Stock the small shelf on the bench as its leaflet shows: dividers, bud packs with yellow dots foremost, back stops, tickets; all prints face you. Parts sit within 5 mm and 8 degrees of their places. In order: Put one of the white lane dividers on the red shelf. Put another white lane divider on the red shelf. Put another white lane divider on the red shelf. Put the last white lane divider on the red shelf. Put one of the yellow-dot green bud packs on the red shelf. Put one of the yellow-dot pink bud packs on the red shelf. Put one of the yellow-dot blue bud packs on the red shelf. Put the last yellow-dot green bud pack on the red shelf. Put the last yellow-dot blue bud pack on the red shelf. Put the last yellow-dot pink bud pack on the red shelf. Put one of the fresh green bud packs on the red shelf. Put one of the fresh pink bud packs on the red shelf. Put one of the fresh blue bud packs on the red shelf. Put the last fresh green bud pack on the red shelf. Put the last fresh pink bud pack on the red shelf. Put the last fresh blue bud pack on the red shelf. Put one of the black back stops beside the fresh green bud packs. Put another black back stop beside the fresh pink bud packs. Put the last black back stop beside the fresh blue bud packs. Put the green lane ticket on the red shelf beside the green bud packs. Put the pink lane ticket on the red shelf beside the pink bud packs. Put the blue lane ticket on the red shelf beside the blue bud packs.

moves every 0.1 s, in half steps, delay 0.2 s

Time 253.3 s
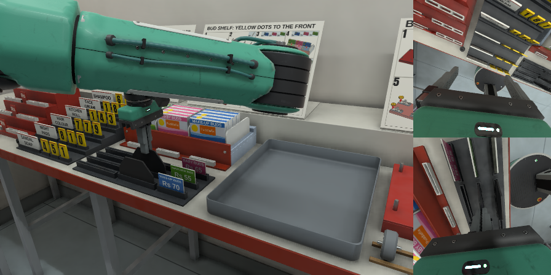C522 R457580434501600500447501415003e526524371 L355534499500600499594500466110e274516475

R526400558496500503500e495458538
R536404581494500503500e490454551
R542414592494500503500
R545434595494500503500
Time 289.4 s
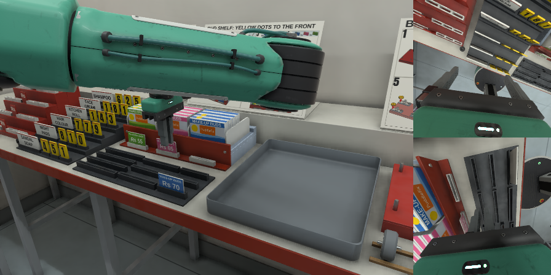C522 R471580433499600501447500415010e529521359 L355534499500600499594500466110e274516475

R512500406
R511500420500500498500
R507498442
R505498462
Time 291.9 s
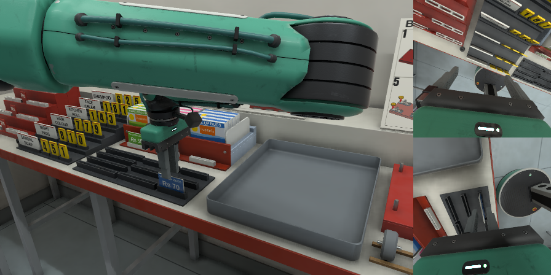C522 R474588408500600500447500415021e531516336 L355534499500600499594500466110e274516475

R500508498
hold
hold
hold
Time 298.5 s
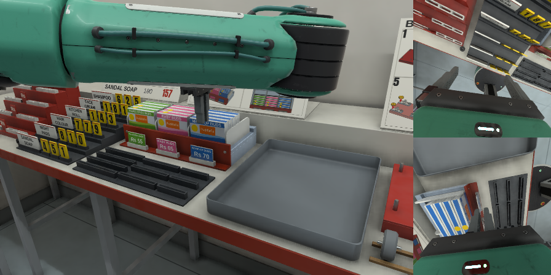C522 R494567441500600500446500416010e531514355 L355534499500600499594500466110e274516475

R506490476500500500540
R512482457500500500540
R517476442500500500540
R521472431500500500540
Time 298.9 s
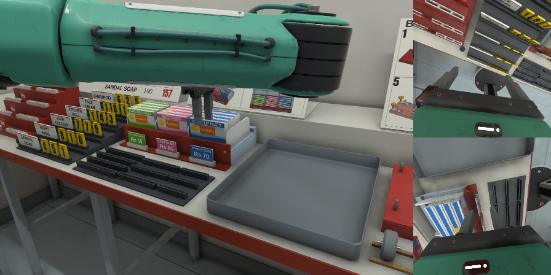C522 R496565437500600500446500416056e532512350 L356534499500600499594500466110e274516475

R522470424500500500533
R522470426
R520474437
R515480450
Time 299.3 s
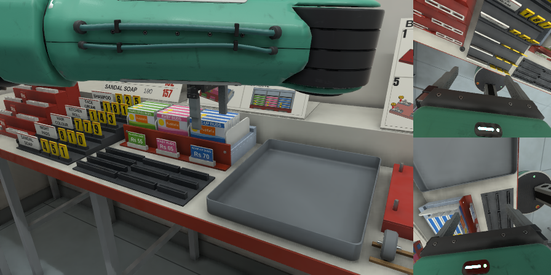C522 R501560422500600500446500416110e532507333 L356534498500600499594500466110e274516475

R507488472
hold
hold
hold
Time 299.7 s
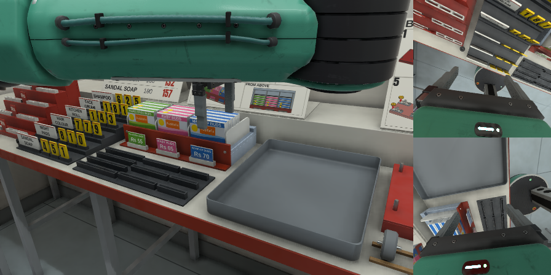C522 R503557415499600500446500416110e531505326 L355534499500600500594500466110e274516475

hold
hold
hold
hold
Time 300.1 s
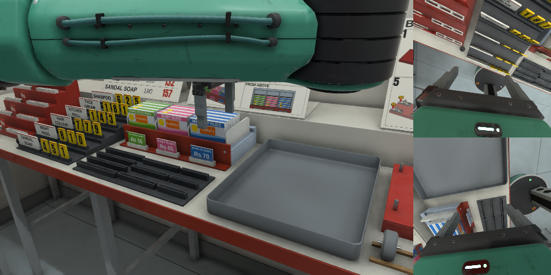C522 R503557415499600500446500416110e531505326 L356534499500600499594500466110e274516475

hold
hold
hold
hold
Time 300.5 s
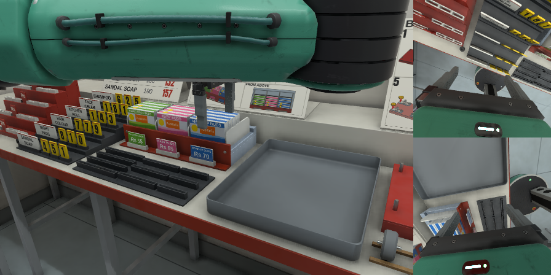C522 R503557416499600500446500416110e531505326 L356534499500600499594500466110e274516475

done
